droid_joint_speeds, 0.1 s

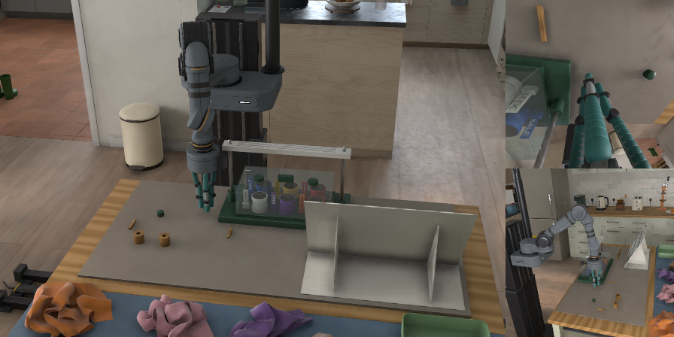R joints 16 -33 47 122 -3 12 -36, 510 49 47, 0 0 -100, 77 -64 0, 21. Torso joints 879. Base. Camera 2205 544 1141, -86 -17 -48, -19 98 -2

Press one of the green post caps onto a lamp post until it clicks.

[-0.03, 0.04, -0.71, 0.09, -0.18, 0.72, -0.19, 0.89, 0.000, 0.000, 0.000, 0.00]
